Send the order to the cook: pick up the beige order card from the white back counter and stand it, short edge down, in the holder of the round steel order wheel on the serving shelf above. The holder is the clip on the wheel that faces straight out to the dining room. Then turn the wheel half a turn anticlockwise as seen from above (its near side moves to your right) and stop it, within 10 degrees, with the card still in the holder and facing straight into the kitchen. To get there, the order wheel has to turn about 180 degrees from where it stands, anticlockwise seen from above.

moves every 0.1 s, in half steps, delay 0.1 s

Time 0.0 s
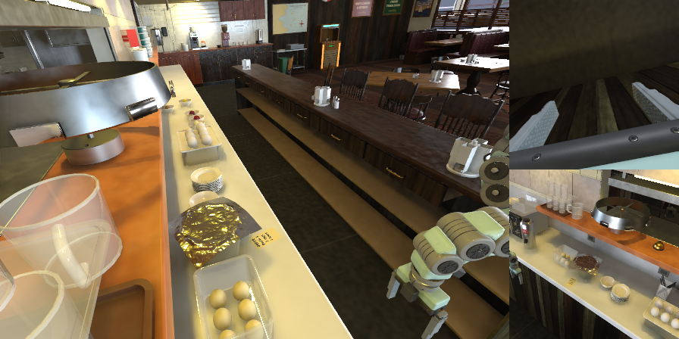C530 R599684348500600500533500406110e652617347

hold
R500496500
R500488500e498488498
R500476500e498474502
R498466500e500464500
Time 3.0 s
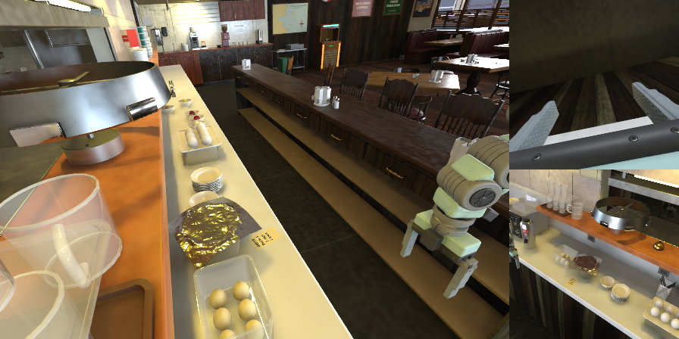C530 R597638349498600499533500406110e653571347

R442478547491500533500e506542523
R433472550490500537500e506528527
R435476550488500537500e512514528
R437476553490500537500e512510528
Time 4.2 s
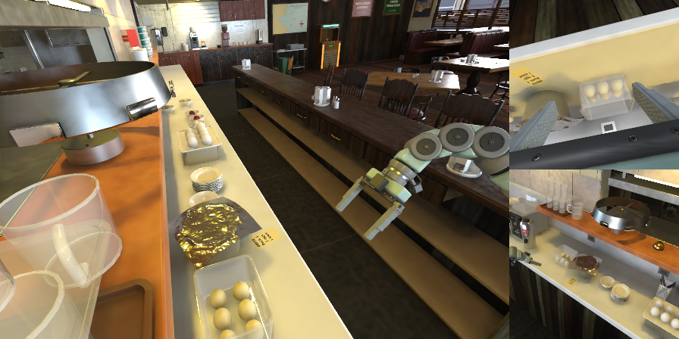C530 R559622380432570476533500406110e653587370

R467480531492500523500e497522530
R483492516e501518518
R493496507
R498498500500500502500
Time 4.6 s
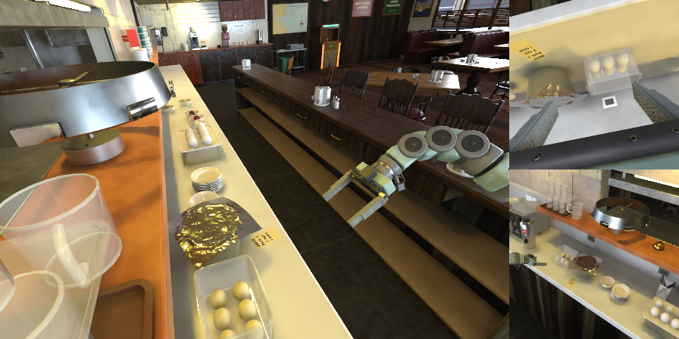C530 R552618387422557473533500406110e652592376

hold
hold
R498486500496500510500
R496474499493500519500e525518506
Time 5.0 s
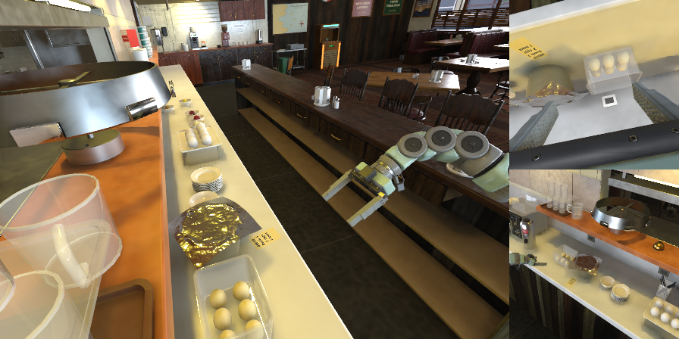C530 R552618387422556473533500406110e652592376

R498464500492500527500e534532514
R498458498489500533500e539530510
R498452498486500536500
R496450497488500537500
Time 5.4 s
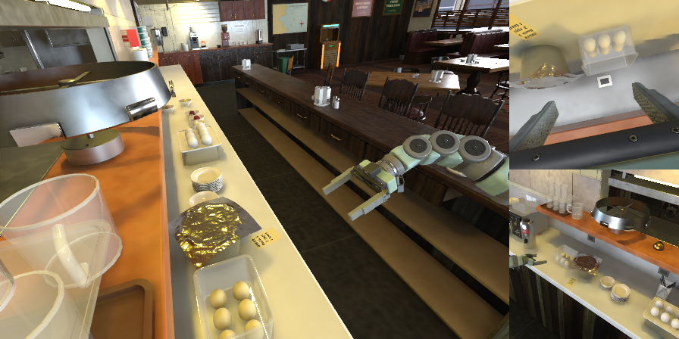C530 R551611387413539469533500406110e658597378

R498452500488502537500
R498452500488502537500
R499458504489502531500
R502472502493500521500
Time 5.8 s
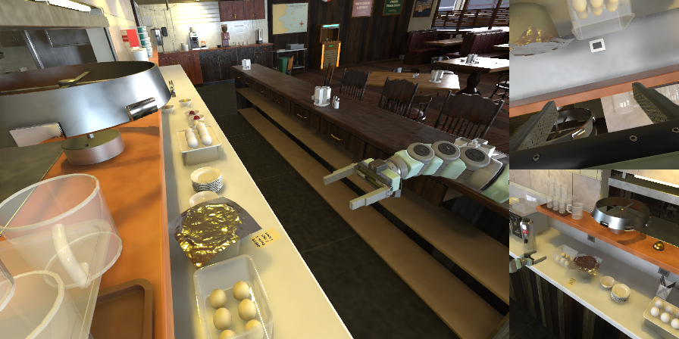C530 R550600387406512468533500405110e664602379

R502484500496500512500
R500494500
hold
hold
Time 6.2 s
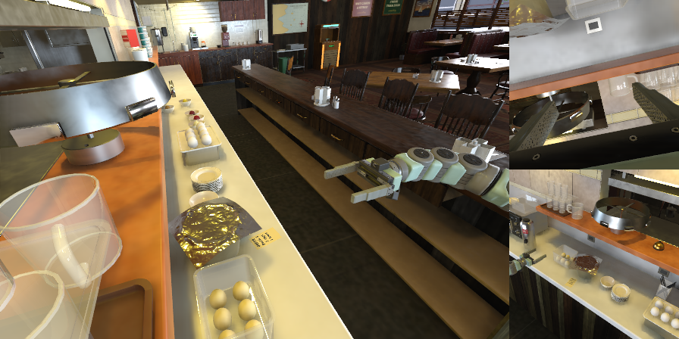C530 R551597387405501467533500405110e666605380

hold
B505496500
B514488500
B524480500
B532473500
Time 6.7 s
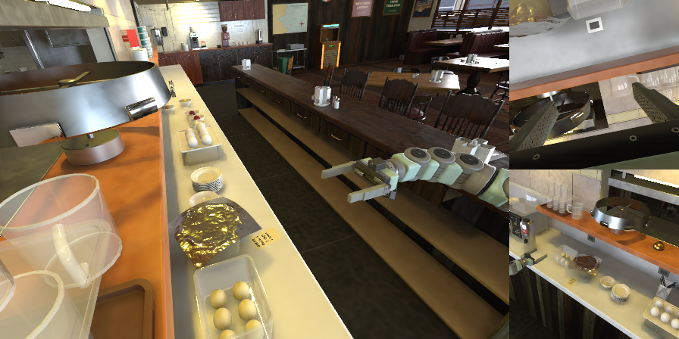C530 R548597388405502467533500405110e662605381

B538467500
B543462500
B546460500
B548460500
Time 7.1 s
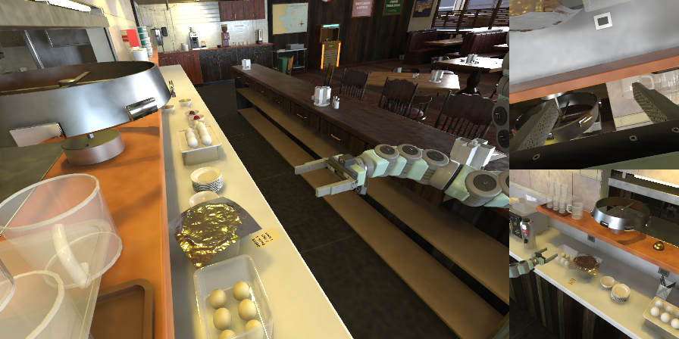C530 R527597396405501467533500405110e642605389

B546461500
B543463500
B537467500
B530474500
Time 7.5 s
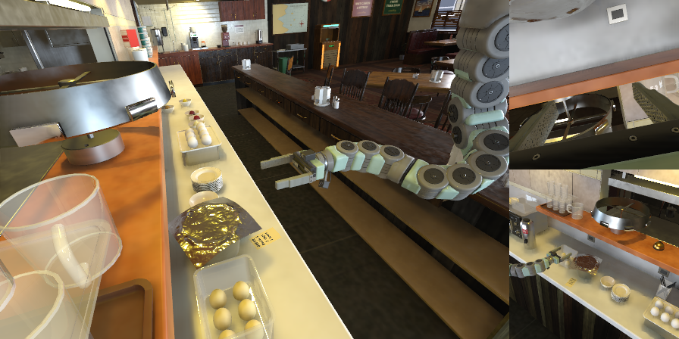C530 R502596406405501467533500405110e617605399

B522481500
B513489500
hold
hold
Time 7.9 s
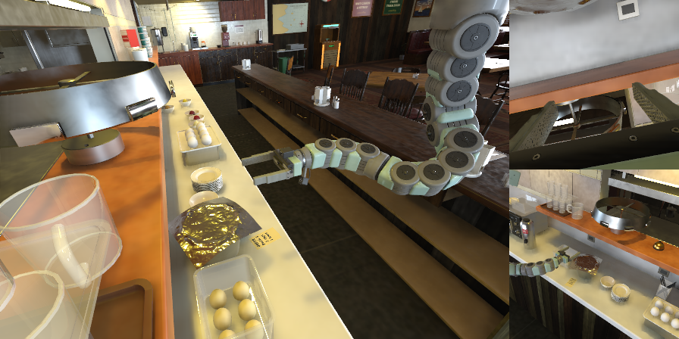C530 R489596411406501467533500405110e604605404

hold
hold
hold
R504516503504498490472
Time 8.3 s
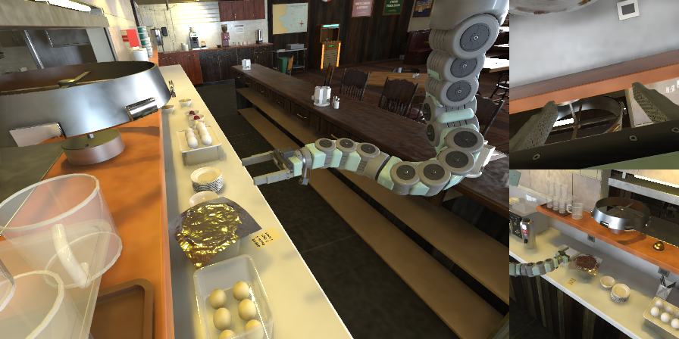C530 R489597411405501467533500405110e604605404

R507534505509498481500
R511550508512498474500
R513562506515496468500
R516566511516494466500
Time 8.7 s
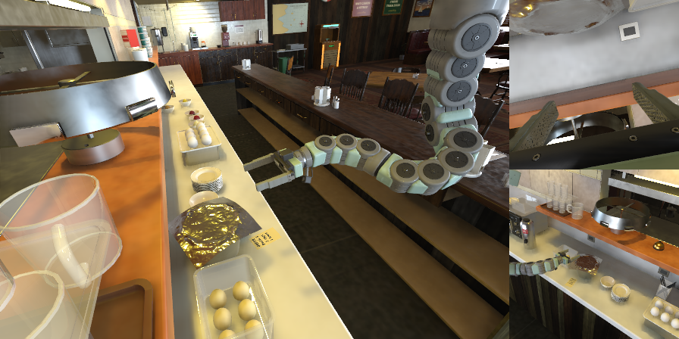C530 R491604412407517466534502406110e604603405

R516566513516494464500
R516568511516496464500
R517566509516496464500e472492510
R518564511516496464500
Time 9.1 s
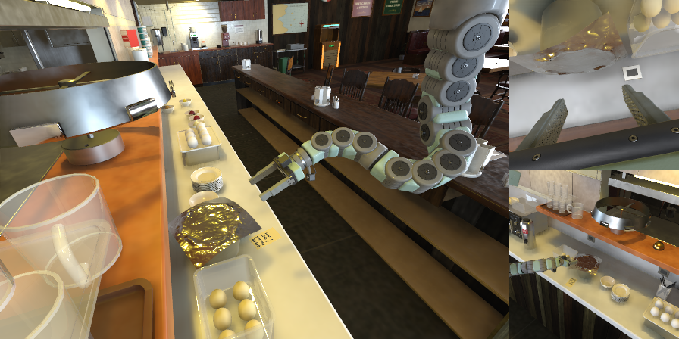C530 R495619414416544467538504408082e600602408

R518564511516494462500
R518566513518494462500
R516564513518496464500
R518564511516496464500
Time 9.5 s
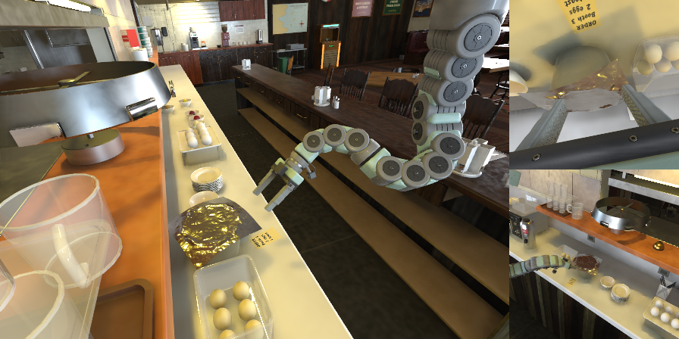C530 R498632417432568472542505410082e593602411

R518562511516496464500
R515560510516496464500
R511562510516494464500
R511562508516494464500
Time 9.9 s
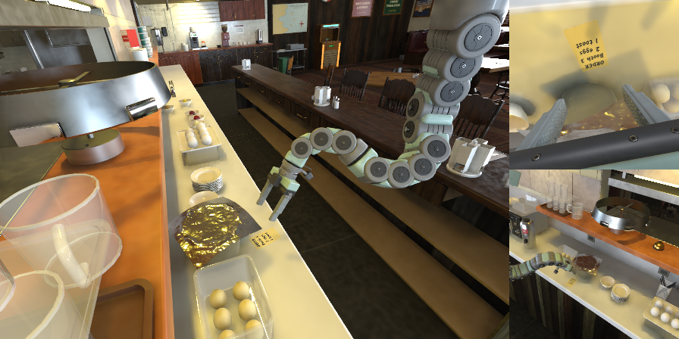C530 R502646419453586480546504411082e585603414

R507560507516496464500
R505558505516496464500
R504558503516496464500
R498556500516496466500
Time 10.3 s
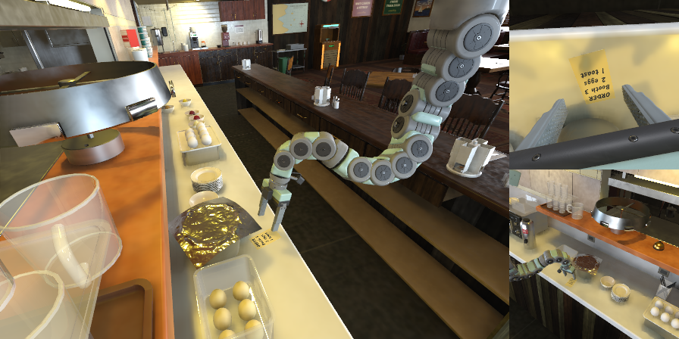C530 R503660421478597490550502413082e573602416

R494552499515496468500
R496546501512496476500
R496536499507498485500
R500522498
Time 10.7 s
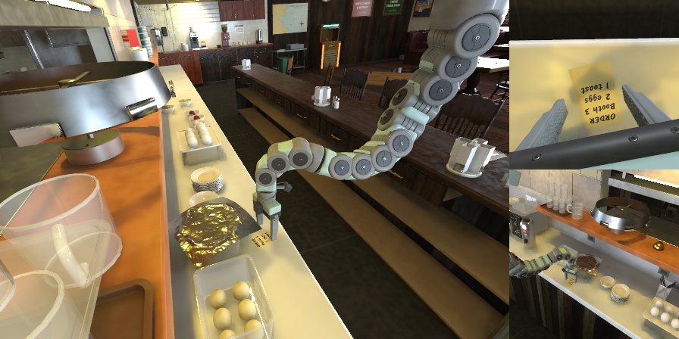C530 R502671421499600500552500415082e558599417

R496504497
R500502498
hold
hold
hold
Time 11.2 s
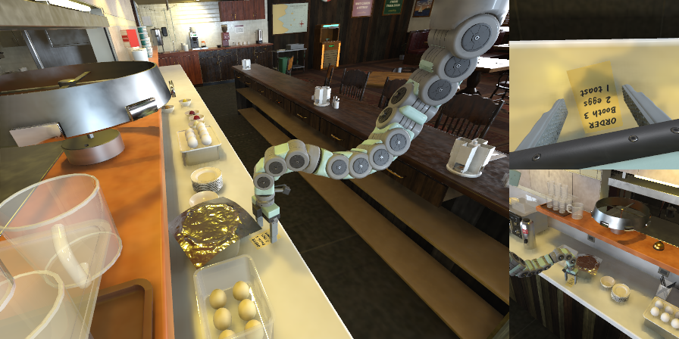C530 R502672420500600500552500415082e556599418

R500502500
R500508498
R500510498
R500512498
R500512498
